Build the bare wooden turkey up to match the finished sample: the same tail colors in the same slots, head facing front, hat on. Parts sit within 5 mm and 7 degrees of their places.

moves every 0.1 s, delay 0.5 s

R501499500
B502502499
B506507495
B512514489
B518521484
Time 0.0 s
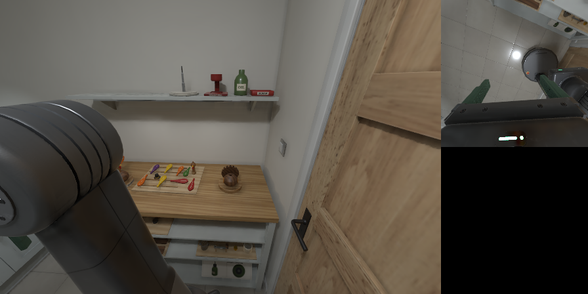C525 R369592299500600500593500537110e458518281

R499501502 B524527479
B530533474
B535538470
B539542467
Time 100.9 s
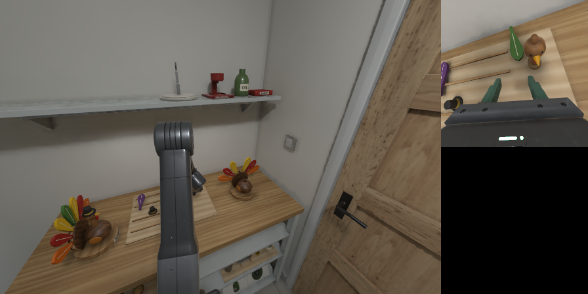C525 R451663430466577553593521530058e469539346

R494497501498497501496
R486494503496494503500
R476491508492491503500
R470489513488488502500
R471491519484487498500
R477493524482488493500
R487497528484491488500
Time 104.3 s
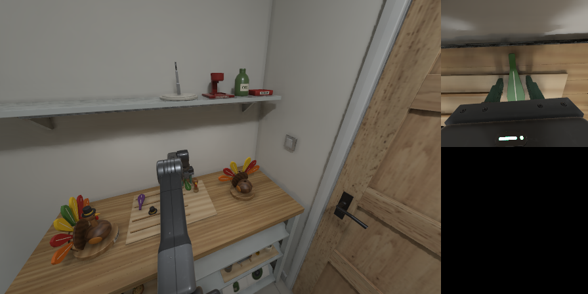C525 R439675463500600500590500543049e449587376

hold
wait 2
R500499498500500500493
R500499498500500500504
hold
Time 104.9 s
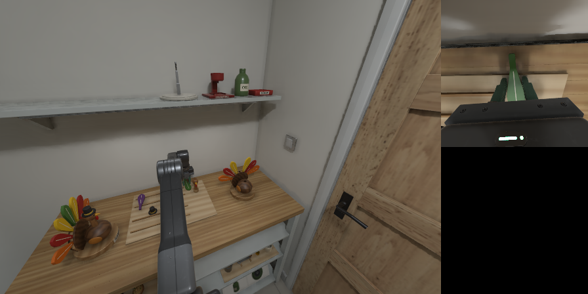C525 R439675463500600500590500543031e449587376

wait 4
R501497499
R500494499
R498491496
R496489492
R492489486
R487491480
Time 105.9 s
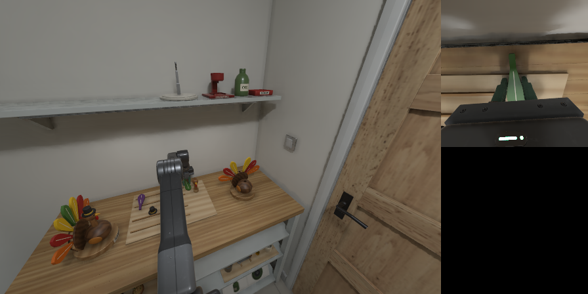C525 R439675463500600500590500543031e449587376

R482495473
R480498469
R482501471
R485503475
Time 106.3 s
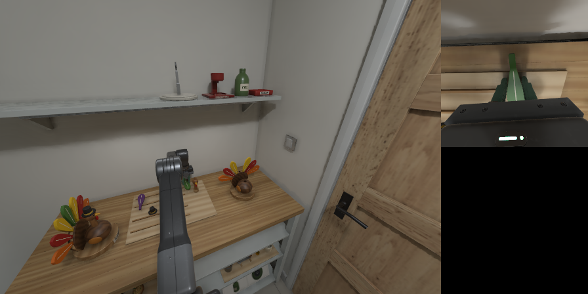C525 R438672461500600500590500543031e449581374

R490505483
R495505490
R499504495
R500503498
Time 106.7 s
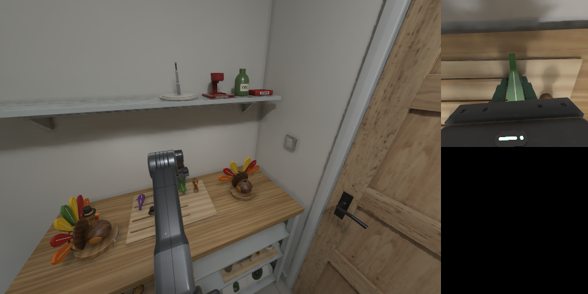C525 R432670452500600500590500543031e446573368

hold
hold
hold
R500499499500500500515
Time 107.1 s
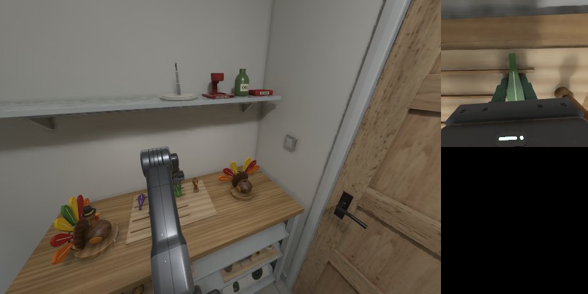C525 R427673444500600500590500543031e443569365

R500499499500500500512
hold
hold
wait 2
R501498499
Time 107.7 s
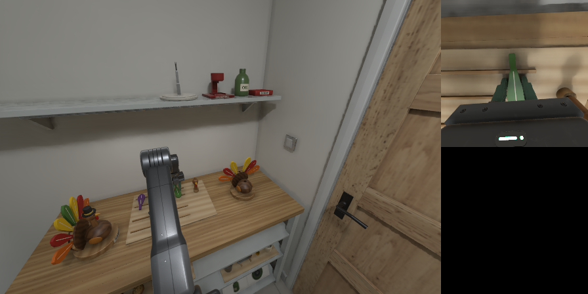C525 R427673444500600500590500543031e443569365

R501495499
R502489497
R503483494
R505479490
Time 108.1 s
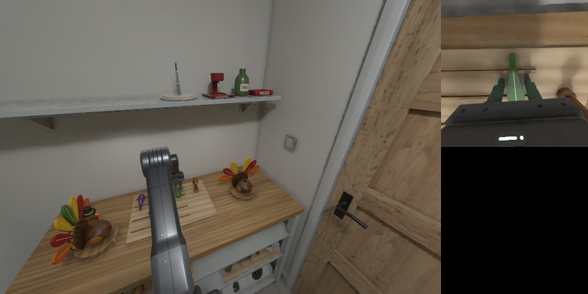C525 R427673444500600500590500543043e443569365

R507478485
R508481482500500500515
R507485483
R505491488
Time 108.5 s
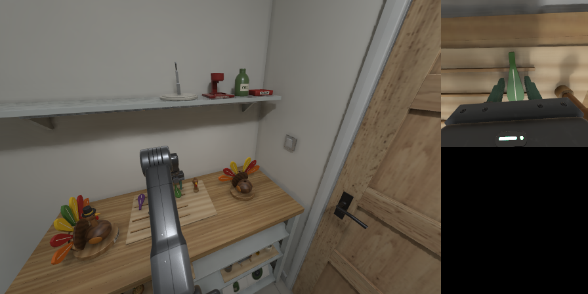C525 R427670443500600500590500543043e443568364

R503496494
hold
hold
hold
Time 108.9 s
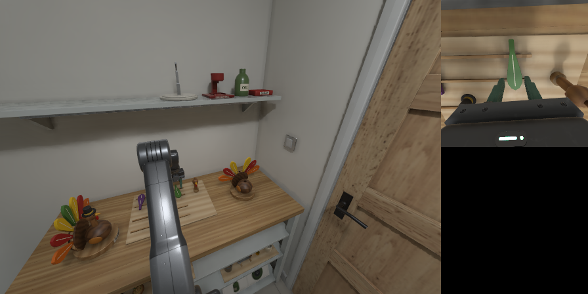C525 R430662437500600500590500543043e446557358

hold
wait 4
R500504499
R501509499
R501516499
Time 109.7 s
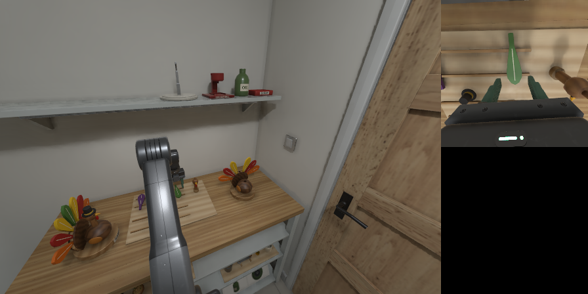C525 R431661436500600500590500543058e447556357

R502521499
R502522498
R501518498
R500512498
R500506499
R500502499
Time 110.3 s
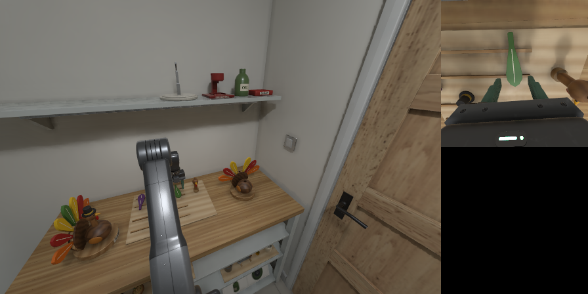C525 R431665436500600500590500543058e446558358

hold
hold
R500499499500500500479
hold
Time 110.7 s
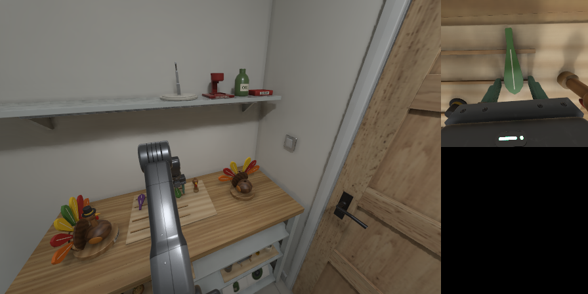C525 R432673435500600500590500543058e445561360

hold
hold
hold
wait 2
R500497500501500500495
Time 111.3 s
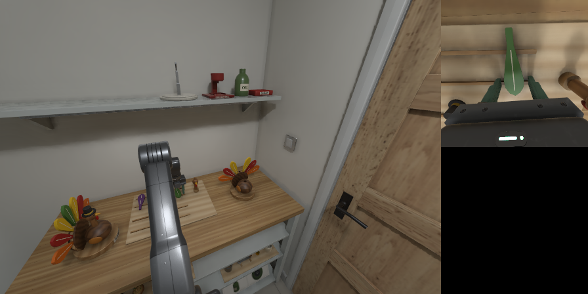C525 R432673435500600500590500543054e445562361

R500492500
R501485499500500500500
R501480499
R501479500
R500481500
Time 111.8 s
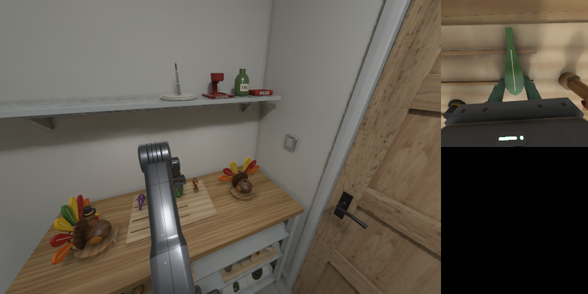C525 R432673435500600500590500543041e445562361

R500485499
R500491499
hold
hold
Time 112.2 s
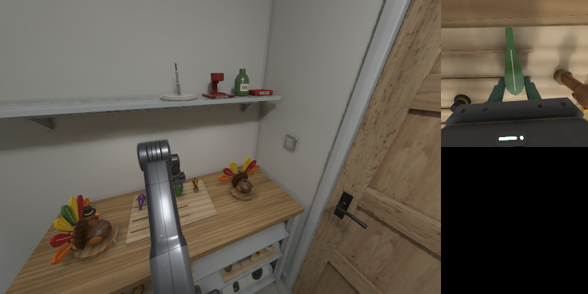C525 R432666435500600500590500543041e446558358

hold
R501497499499502503500
R503495499498505506500
R506489501496510510500
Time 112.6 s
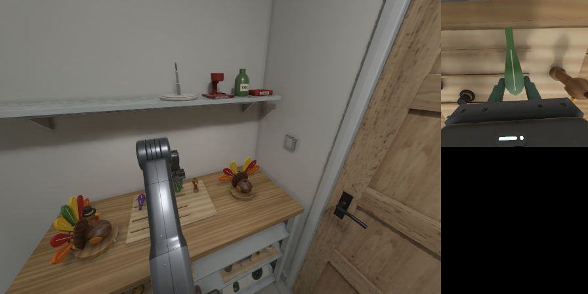C525 R432662435500600500590500543041e447556357

R507484502494514514500
R512478503494518517500
R516474504495522519500
R521471505496524519500
R524470506497525518500
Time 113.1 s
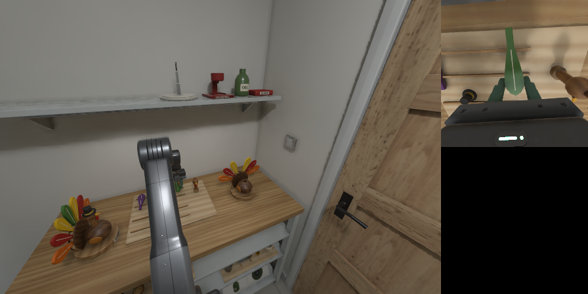C525 R432661435496600499592504540041e448556357

R527472506498526517500
R530474506499527516500
R532477507499527515500
R532479507499527515500
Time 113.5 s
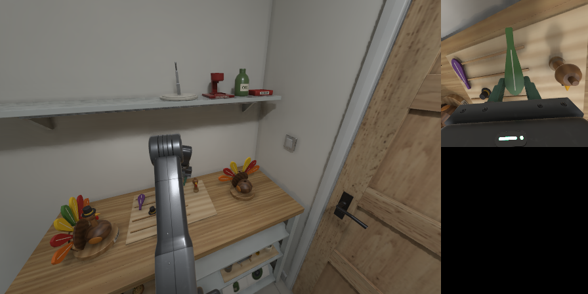C525 R437653437472596495595528514041e459553358

R532480507499527515500
R532479507499527515500
R532479507499527516500
R531480508499526518500
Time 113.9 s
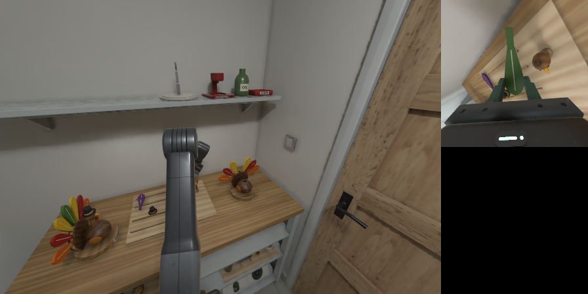C525 R450640441447584510580553474041e475544352

R531480509499525519500
R531479510499524520500
R532478511500522521500
R534477513500521522500
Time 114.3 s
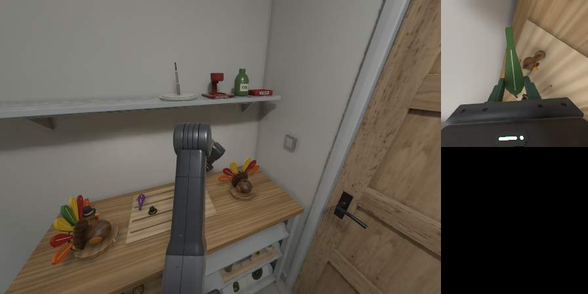C525 R463631444438572532550568446041e485539346

R537477515500520524500
R539477515501519525500
R541477515501518526500
R543476514501517526500
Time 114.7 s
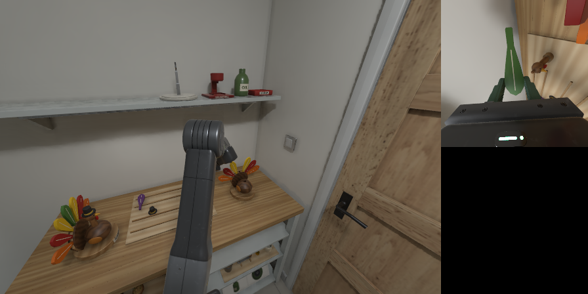C525 R475624448436557552512574434041e491537343

R545478511501515527500
R546482507500513528500
R546489504498511529500
R545495501496509528500
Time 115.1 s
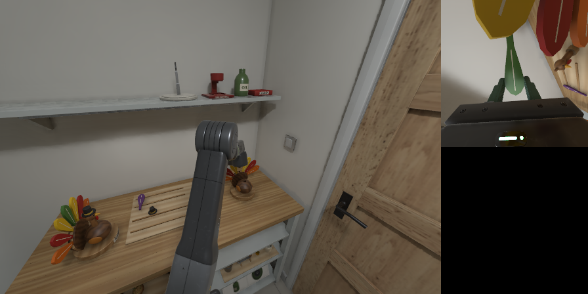C525 R491615455439535571467570437041e500538342

R541506497494507526500
R535515493492505524500
R524519491493503518500
R515519492494502512500
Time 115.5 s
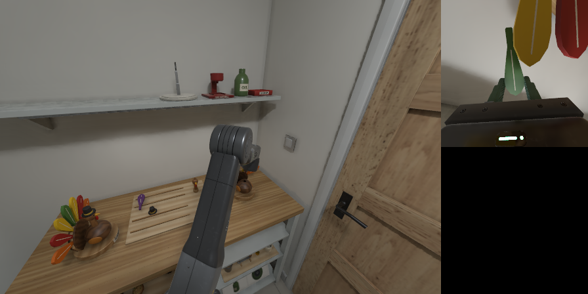C525 R510606460447512584429549449041e510542343

R507514494496501506500
R502509496
R500504498500500501500
hold
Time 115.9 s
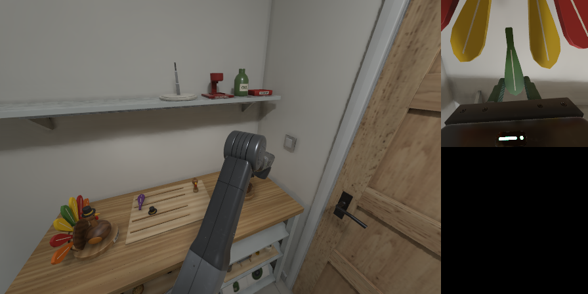C525 R528609460454500589412512455041e519547344

hold
hold
hold
hold
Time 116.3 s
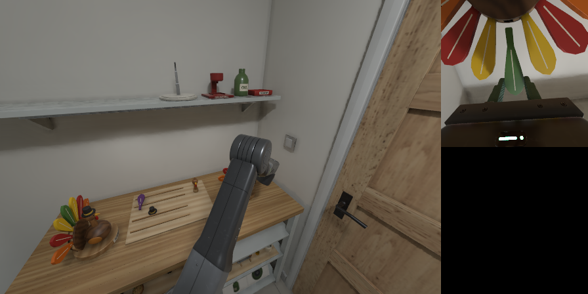C525 R533615458456500590410500456041e523550345

R498498499
hold
hold
hold
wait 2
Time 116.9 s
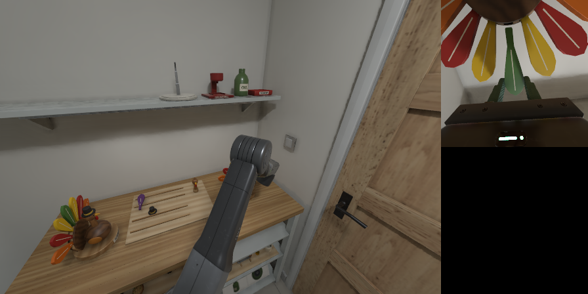C525 R533616458456500590410499456041e523551345

hold
R499499498
R500500498
R500501497
R500503497
R499503498
R499504498
R499504498
R500504499
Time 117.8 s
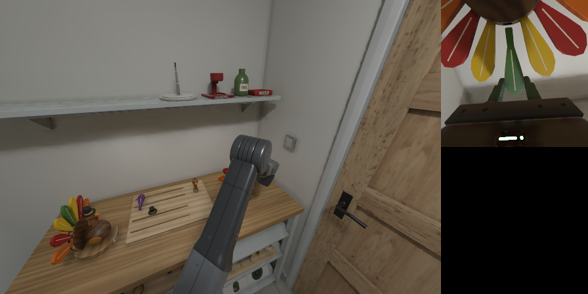C525 R532616458456500590410499456041e523551345

R499505499
R499505499
R499505499
R500504499
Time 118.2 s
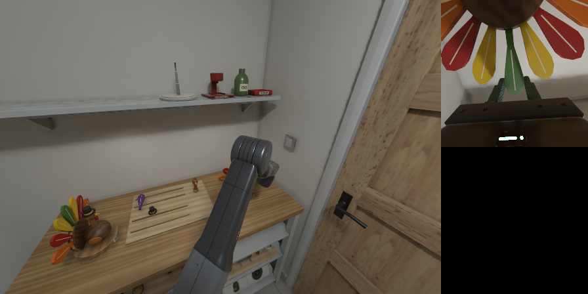C525 R532618457456500590410499456041e523551346

R500504498
R500503498
R499503498
R499503499
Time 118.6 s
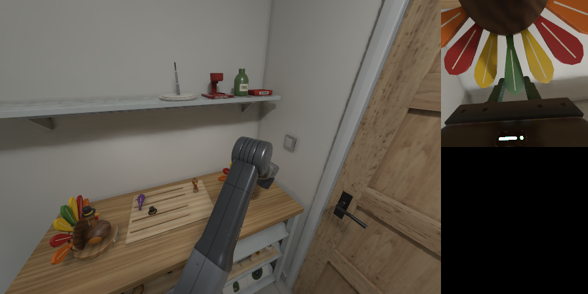C525 R532620457456500590410499456041e524552347

R499502499
R499501499
hold
hold
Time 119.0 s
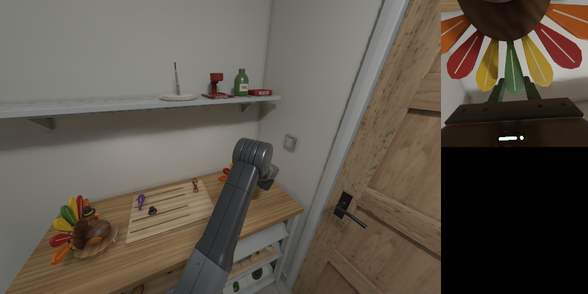C525 R533622457456500590410499456041e525554348

R499500499500500500514
R499500499500500500504
R500500498
R501500496
R503499492
R505498487
R504496483501498497500
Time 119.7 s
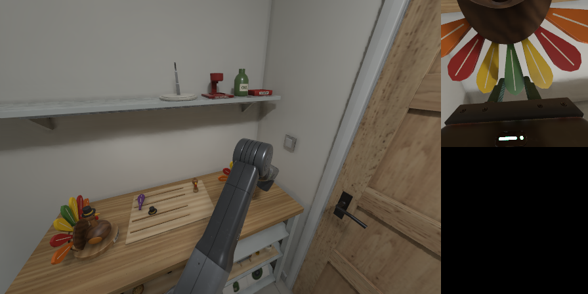C525 R533623457456500590410499456041e525555348

R501493480503496494500
R494488479506493490500
R486484479509490484500
R478483481510487479515
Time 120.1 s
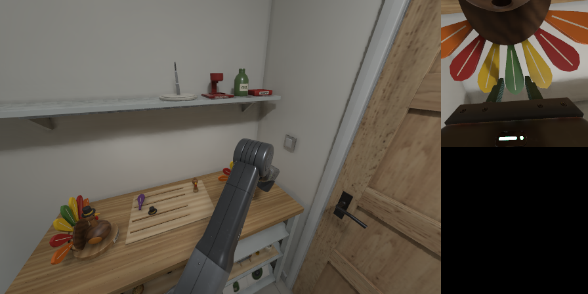C525 R533623456456500590410499456045e526554347

R472485483510485477500
R467491485510484475500
R464497488509484474500
R464502491508484473500
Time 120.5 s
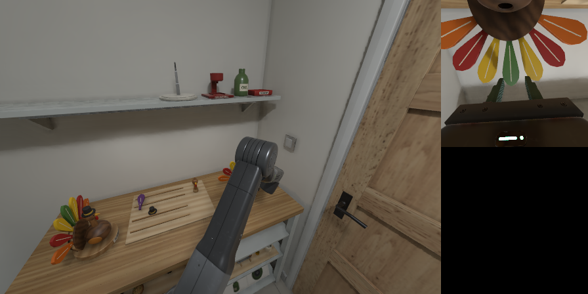C525 R533621448451500587413508451045e526551344

R465506493507484473500
R466510494507484473500
R466512495507484473500
R467514497507484473500
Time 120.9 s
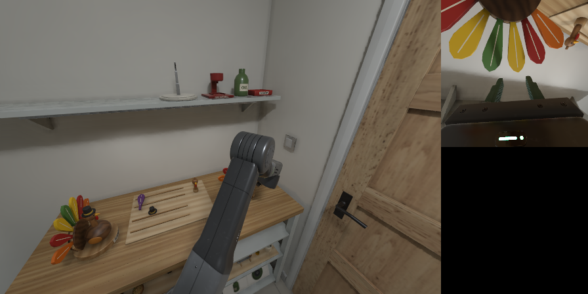C525 R523615441435507576433543439059e522546340

R468514498507484473500
R469514498508484474500
R470513498508483474500
R471513499509482475500
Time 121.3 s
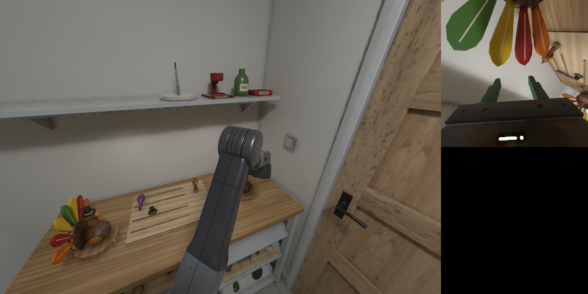C525 R508618438426527561471570434060e513542341

R472514500509481476500
R473515500509481476500
R473514499509481476500
R474514498509480477500
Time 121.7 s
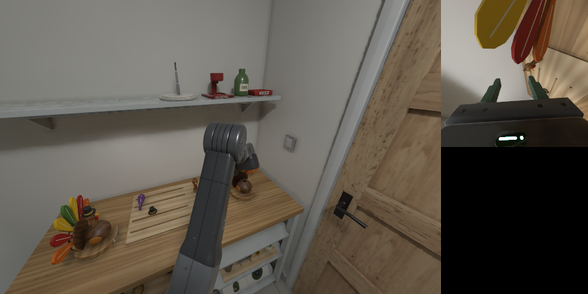C525 R494624438428550548516579441060e503539342

R476515498509480477500
R478516500509479478500
R479515501509479478500
R481516502508479477500
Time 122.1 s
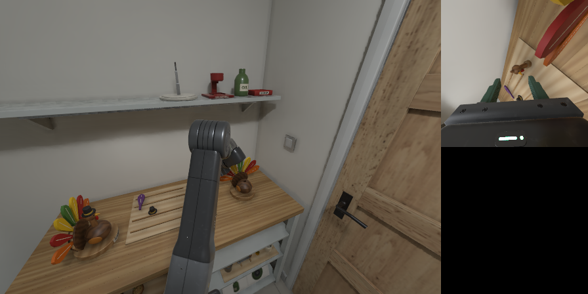C525 R481632438440571536562570466060e490537343

R482515504508480477500
R483514507508481479500
R484511508508483481500
R487507508507487485500
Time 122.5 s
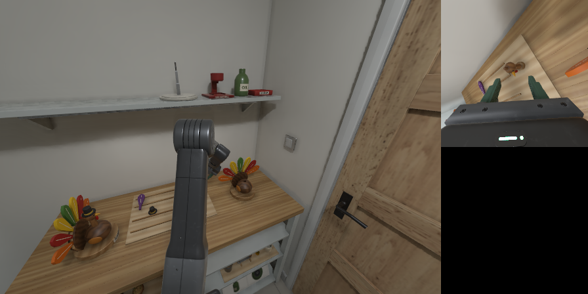C525 R472638438454583530586551493060e482537344

R491504506505491490500
R495502503503495494500
hold
hold
